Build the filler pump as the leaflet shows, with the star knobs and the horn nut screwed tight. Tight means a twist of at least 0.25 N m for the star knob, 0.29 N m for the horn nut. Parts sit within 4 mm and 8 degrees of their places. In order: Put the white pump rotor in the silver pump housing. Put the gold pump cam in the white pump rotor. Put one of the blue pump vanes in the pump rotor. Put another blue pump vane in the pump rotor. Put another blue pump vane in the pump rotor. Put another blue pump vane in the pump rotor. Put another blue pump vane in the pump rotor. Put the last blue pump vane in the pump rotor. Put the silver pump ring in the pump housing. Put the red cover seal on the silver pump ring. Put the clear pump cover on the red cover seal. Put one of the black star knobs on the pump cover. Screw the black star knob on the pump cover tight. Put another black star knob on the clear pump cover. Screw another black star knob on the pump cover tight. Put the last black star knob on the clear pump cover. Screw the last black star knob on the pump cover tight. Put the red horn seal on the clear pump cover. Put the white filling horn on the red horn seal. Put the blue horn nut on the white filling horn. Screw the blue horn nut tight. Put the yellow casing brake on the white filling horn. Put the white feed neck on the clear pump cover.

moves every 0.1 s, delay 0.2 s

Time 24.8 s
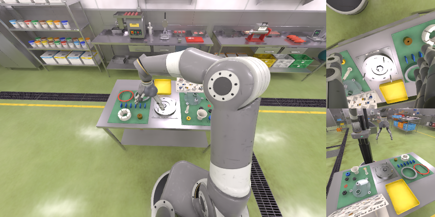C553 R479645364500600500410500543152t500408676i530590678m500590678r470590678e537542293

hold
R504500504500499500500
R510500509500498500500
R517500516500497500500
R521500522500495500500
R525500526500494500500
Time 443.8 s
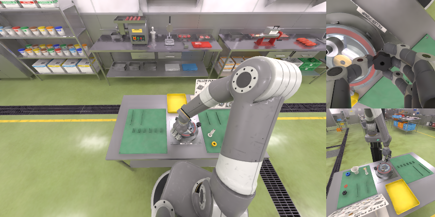C553 R532703336500600500412500453032t500475675i530514675m500530678r470515675e556546297

R499500498500543499500
R498500498500543499500
R498500498500544500500t500515495i500501501m500483496r500501501
R499501502501544500500t500513495e480498498
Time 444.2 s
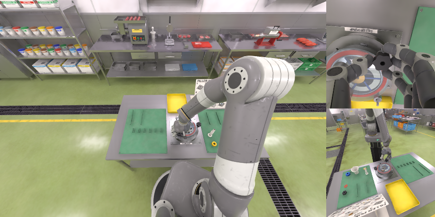C553 R532703335500600499401500513033t500475675i530513675m500531679r470515675e549544297

R500501503500544500500t500512496m500482495r500497499
R498500500500543500500t500510497m500483496r500501500
R498500499500542499500t500509498i500501501
R498499499500536499500m500486497r500502501
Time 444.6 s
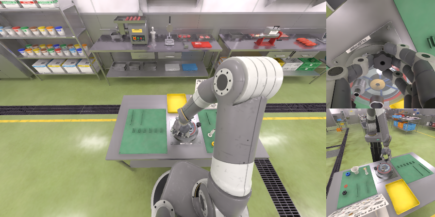C553 R532703334500600500429500570031t500475675i530515676m500530679r470515675e543544295

R498500499500528500500t500510497i500501500
R496500497500517500500t500510497m500483496r500501501
Rt500509497i500502500m500486496r500502500
Ri500503501
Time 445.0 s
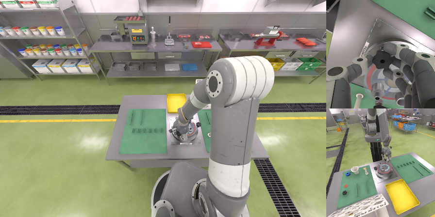C553 R532703334500600500462500593035t500473676i530515676m500532680r470517676e538543295

Rt500509497r500501500
Rt500510497i500501500m500484495
R497500499500501500500t500511496i500499499m500483495r500499500
R497500499500510500500i500499500
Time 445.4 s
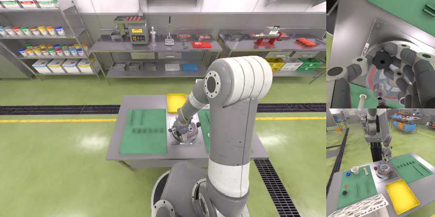C553 R532703334500600500464500593035t500473676i530517676m500531680r470518676e538543295

R497500499500521501500t500512496
R498500499500526501500
R500500499500527500500t500510497
R501500500500518500500t500506498i500502500m500486496r500501500
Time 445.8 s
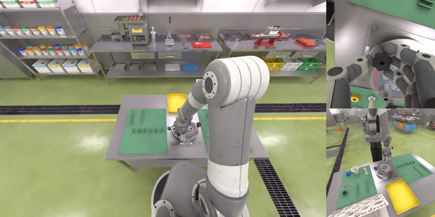C553 R531703334500600500489500599032t500475675i530516676m500530679r470518676e536543294

R500500500500507500500t500507498i500501500
Rm500486496
Rt500508498m500485496
R500500500500501500500t500509498i500499500r500499500
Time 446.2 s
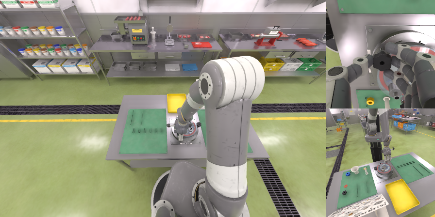C553 R531703334500600500505500600031t500475675i530517676m500529679r470518676e534544294

R500500500500510500500
R499500500500521500500
R498500500500527500500t500508497m500487497
R499500500500527500500t500507497i500501500m500488497r500501500
R500500500500519500500t500507498
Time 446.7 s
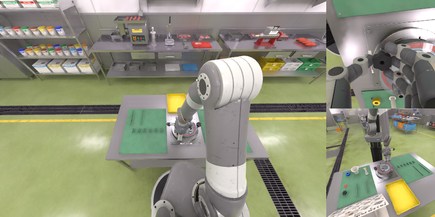C553 R530703334500600500520500598031t500475676i530516676m500529679r470518676e533544294

hold
Rt500511497m500486496r500499500
Rt500512496i500499500m500485496
hold
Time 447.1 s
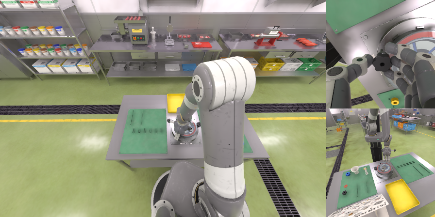C553 R530703334499600500544500590034t500473676i530517676m500530679r470518676e530544293

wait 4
Rt500511497m500486496
hold
hold
R503500499499503500500
R503500499499506500500
R503500499500507500500
R503500498500506499500
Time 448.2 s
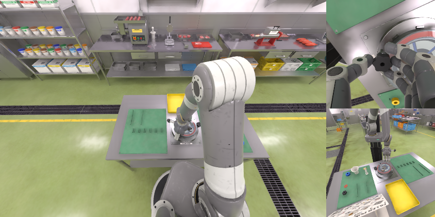C553 R530703335499600500547500588034t500473676i530516676m500531679r470518677e530544293

R504500498500504499500
Rt500509497i500501500r500499500
hold
R504500498499501500500
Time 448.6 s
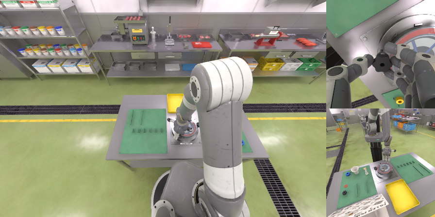C553 R529703335500600500552500586033t500473676i530516676m500530679r470519677e529544293

hold
hold
hold
hold
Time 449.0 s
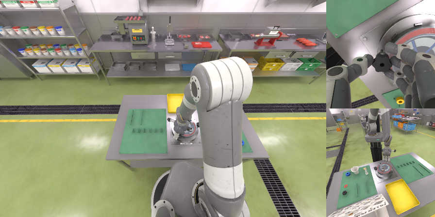C553 R529703335500600500552500585033t500473676i530517676m500530679r470519677e529544293

R504500498500504500500
R504500498500506500500
R504500497500506500500
R504500496499506500500
R505500496499505499500
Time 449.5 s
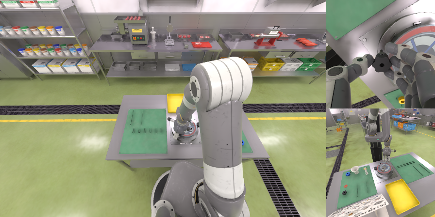C553 R529703335499600501557500582032t500474676i530517676m500530679r470519677e529544293

hold
hold
Rr500497499
hold
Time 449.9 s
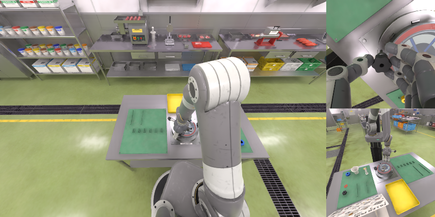C553 R529703335500600500559500581032t500474676i530517676m500529679r470519677e528544293

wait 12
Rt500508498m500488497
Rt500503499m500495499r500499500
Rt500499500m500501500r500501500
Rt500498500i500502500m500502500r500502500
Rt500497500i500504500m500502500r500504500
R502500498500500500500t500497499i500505500m500502499r500505500
R500500500t500490500i500515501m500507499r500513501
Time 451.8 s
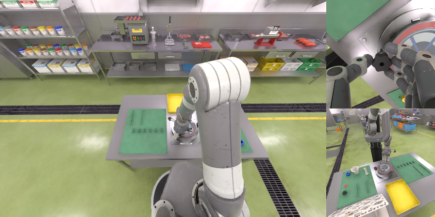C553 R530703335500600500560500580038t500471676i530518676m500533679r470521677e528544293

R499500500i500514501
Rt500494500i500511501m500503499
Rm500497500r500504500
hold
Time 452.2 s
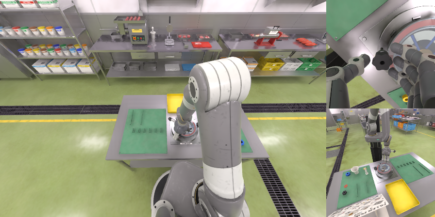C553 R530703334500600500560500580052t500463676i530532677m500539679r470532678e528544293

Rm500497500
Ri500501500r500501500
hold
hold
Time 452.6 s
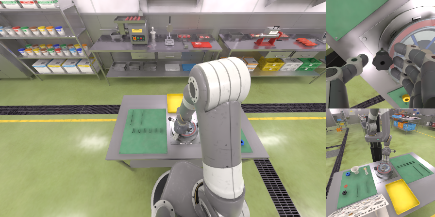C553 R530703334500600500560500580050t500462676i530535678m500536678r470535678e528544293

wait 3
R501500500
hold
hold
R500500500500482500500
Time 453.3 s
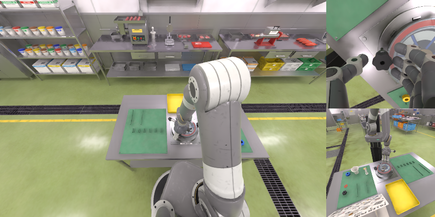C553 R530703334500600500560500580050t500462676i530535678m500536678r470535678e528544293

R500500500500464500500
R501500500500459500500
R502500499500462500500
R501500499500476500500
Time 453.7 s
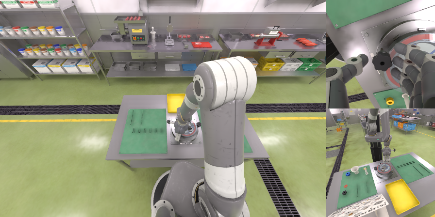C553 R530703334500600500521500598050t500462676i530535678m500536678r470535678e532544294

hold
hold
hold
hold
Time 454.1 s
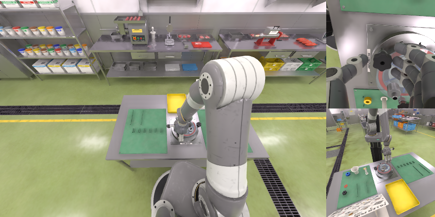C553 R531703334500600500500500600050t500462676i530535678m500536678r470535678e535544294

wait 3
Rt500504500i500497500m500495500r500496500
Rt500512500i500489500m500488500r500488500
Ri500489500m500488500
Rt500501500i500501500m500499500r500501500
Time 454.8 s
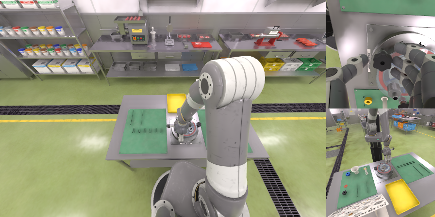C553 R531703334500600500501500600042t500466676i530532678m500531678r470531678e535544294

Rt500501498i500503499m500498498r500503499
Rt500509496i500498498m500494497r500498498
Rt500519492i500491497m500488496r500491497
Rt500518493i500491498m500487496r500491498
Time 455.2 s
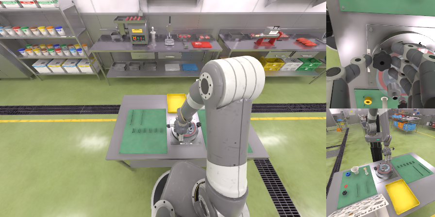C553 R531703334500600500501500600034t500472674i530529677m500530678r470528677e535544294

Rt500518494i500491498m500483496r500491498
Rm500482495r500493499
Ri500495499m500480495
Rt500517494i500496500m500479495r500496500
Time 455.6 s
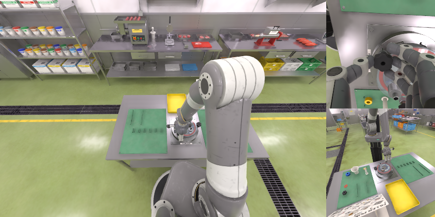C553 R531703334500600500501500600030t500477673i530518674m500531678r470517675e534544294

Rm500478495
hold
Rt500517494
Rt500514496i500501501m500479495r500501501
R500500502499502500500t500512496i500502501m500481495r500502501
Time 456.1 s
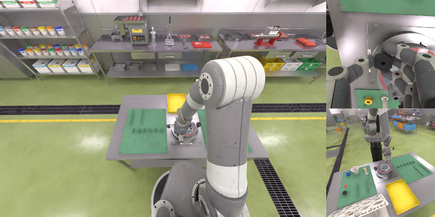C553 R531703334500600500501500600030t500478674i530514674m500531679r470513674e534543294

R500500502499506500500t500511496i500502501m500483496r500502501
R500501502500509500500t500510497i500502501m500484496r500503501
R500501501500512500500t500509497i500503501
R499500501500513500500t500508497
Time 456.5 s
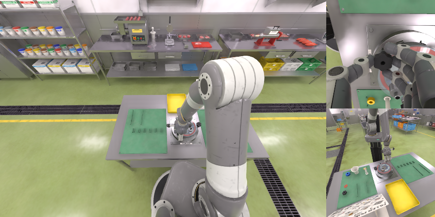C553 R531703334500600500508500600030t500477675i530516675m500531679r470515676e534544294

R499501502500513500500t500508498m500485497r500502501
R500501501500511500500m500485496
R500501501500509500500t500509497r500501500
R500501501
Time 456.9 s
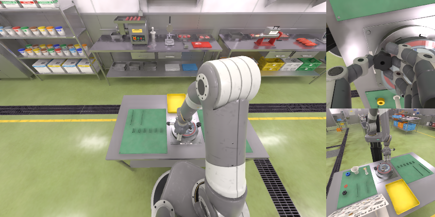C553 R531703334500600500525500597032t500475675i530518676m500531679r470518677e532544294

R500501501500503500500
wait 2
Rt500505498m500492498
Rt500501500m500499500
Rt500499500i500502500m500501500r500502500
Rt500497500i500503500m500503500r500503500
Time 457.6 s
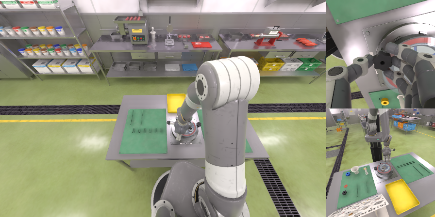C553 R530703334500600500528500596033t500475675i530518676m500531679r470518676e532544294

Rt500496500i500505500m500504500r500505500
Rt500492500i500511501m500507499r500511501
Rt500488500i500514501r500514501
Rt500491500i500511501m500501499r500512501
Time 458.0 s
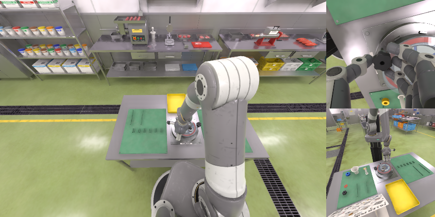C553 R530703334500600500529500596040t500471675i530522676m500535679r470522676e532544294

Rt500495500i500507501
hold
Ri500502501r500502501
Rm500499500
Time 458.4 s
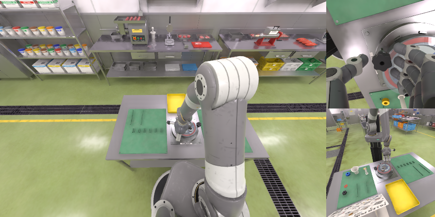C553 R530703334500600500530500596052t500462675i530535677m500538678r470535677e532544294

hold
hold
hold
hold
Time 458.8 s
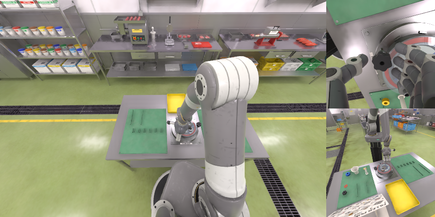C553 R530703334500600500530500596052t500462675i530536678m500537678r470537678e532544294

hold
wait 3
R500492500
R501483500
R503476500500499500500
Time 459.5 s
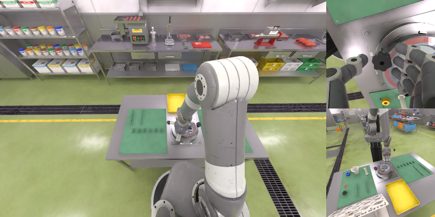C553 R530702334500600500530500596052t500462675i530536678m500537678r470537678e532543293

R506474502500498500500
R515478506500496500500
R525485510500493500500
R533493513499490500500
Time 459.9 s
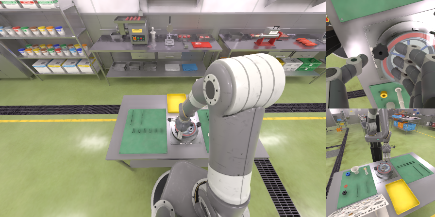C553 R534691336500600500526500596052t500461675i530536678m500537678r470537678e535538285

R539497515499488500500
R541500517500488500500
R541500518500488500500
R542499517500488499500
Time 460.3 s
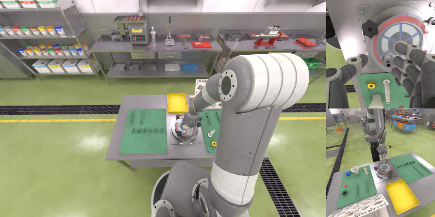C553 R550689342499600500510500600052t500461675i530536678m500537678r470537678e544538287

R542499516500488499500
R542499515500489500500
R541500515500489500500
R541500515501488500500e519508509
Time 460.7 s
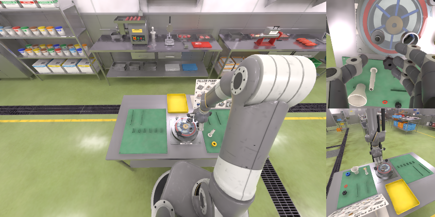C553 R569689349500600499491501600052t500461675i530536678m500537678r470537678e554541292

R541500515501488500500
R541500516500488499500
R541501517500488499500
R540501516500488500500
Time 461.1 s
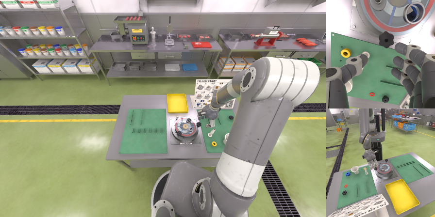C553 R587689356500600499473501596052t500461675i530536678m500537678r470537678e564546296

R540500516501488500500
R541499516501489500500
R542499516500489500500
R542500517500488500500
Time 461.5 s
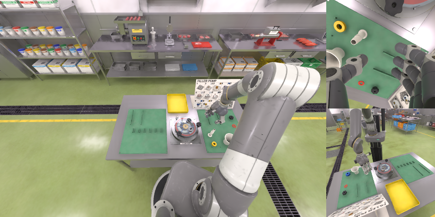C553 R606689363500600499456500590052t500461675i530536678m500537678r470537678e574552299

R541500516501488499500
R541500515501488499500
R540500516501488500500
R540501516500489500500
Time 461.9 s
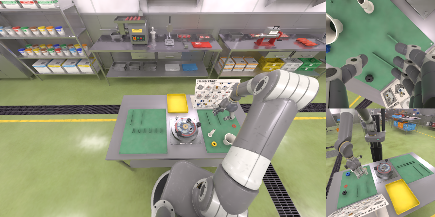C553 R624689370500600499440501580052t500461675i530536678m500537678r470537678e585560303

R539503515500490500500
R538508515501491500500
R539514514501492499500
R539518513501492499500
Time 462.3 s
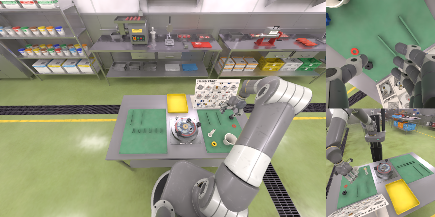C553 R642691377499600499428500569052t500461675i530536678m500537678r470537678e595572306

R538519513501493499500
R535520513501493499500
R532522513501493499500
R523525510500494500500
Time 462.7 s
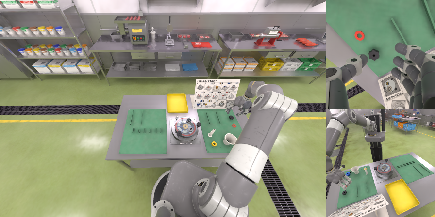C553 R658699382500600499420500560052t500461675i530536678m500537678r470537678e604591310

R513527506500495500500
R505525503501496499500
R501520501501497499500
R500511500
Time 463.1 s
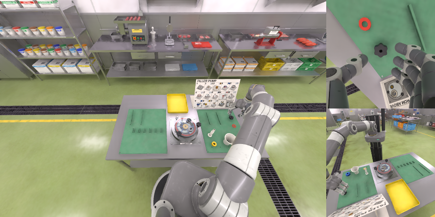C553 R665710385499600499415500553052t500461675i530536678m500537678r470537678e608608312

R500504501
hold
hold
hold
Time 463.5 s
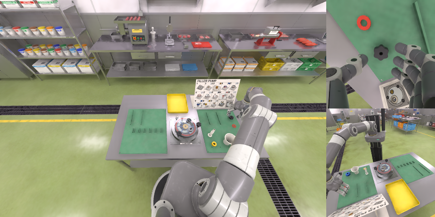C553 R665713386500600499415500552052t500461675i530536678m500537678r470537678e608610313

hold
hold
hold
hold
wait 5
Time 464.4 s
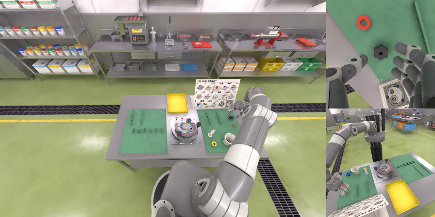C553 R665713386500600500415500552052t500461675i530536678m500537678r470537678e608610313

hold
hold
hold
hold
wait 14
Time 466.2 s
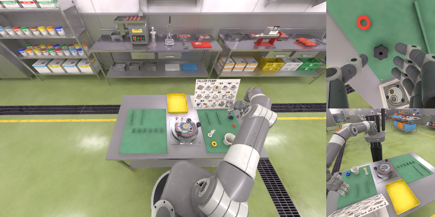C553 R665713386500600500415500552052t500461675i530536678m500537678r470537678e608610313

hold
hold
hold
hold
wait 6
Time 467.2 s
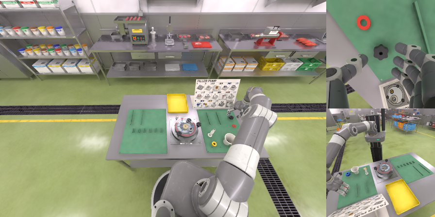C553 R665713386500600500415500552052t500461675i530536678m500537678r470537678e608610313

hold
hold
hold
hold
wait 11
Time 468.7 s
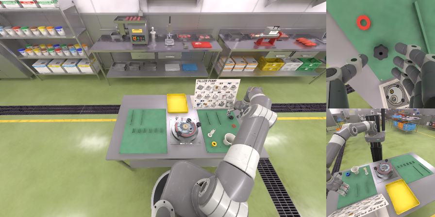C553 R665713386500600500415500552052t500461675i530536678m500537678r470537678e608610313

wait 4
R500504500
R500509500
R500513500
R500515501
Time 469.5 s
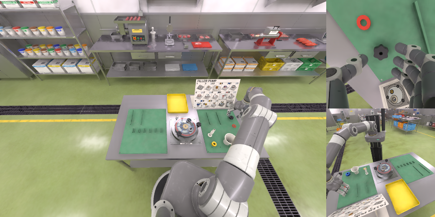C553 R665714386500600499415500552052t500461675i530536678m500537678r470537678e608611313

R499516500
R500516500
R500513500
R499510500
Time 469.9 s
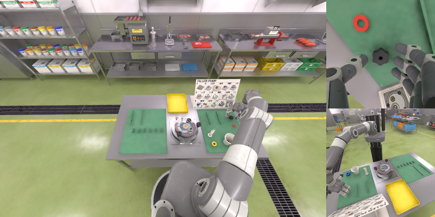C553 R665721386500600499415500552052t500461675i530536678m500537678r470537678e608617313

R499505501
hold
hold
hold
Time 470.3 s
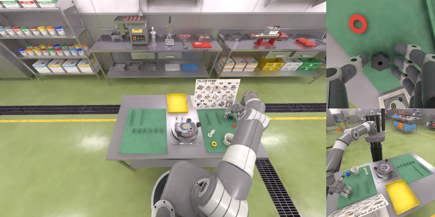C553 R665725386500600499415500552052t500461675i530536678m500537678r470537678e608619314

Rt500508501i500491500m500491500r500491500
Rt500511501i500488500m500488500r500487500
Rt500512500i500488500m500487500r500487500
Rt500503499i500498499m500498499r500498499
Rt500505498i500498499m500497499r500499499
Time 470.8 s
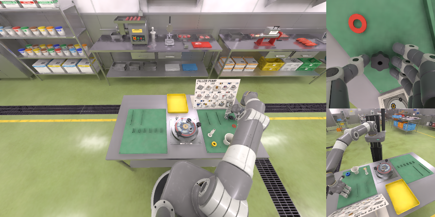C553 R665725386500600500415500552036t500469676i530528678m500528678r470527678e608619314

Rt500508497i500498499m500495498r500498499
Ri500496499m500494498r500496499
Rt500507498m500493498
Rm500492498
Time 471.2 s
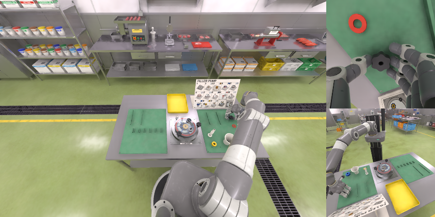C553 R665725386500600500415500552032t500472675i530524677m500528678r470524677e608619313

Ri500498500m500491498
Rr500499500
hold
Rt500506499r500499500
R500498500
R500495500
R500493500
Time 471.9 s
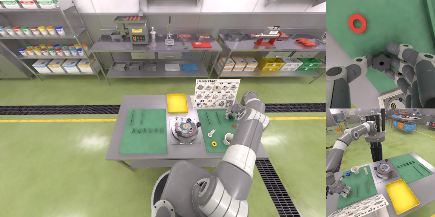C553 R665725386500600500415500552031t500473675i530521677m500528678r470521677e608619314

R501491500t500507498i500499500m500490498r500499500
R501489500
R500488500
R499489500
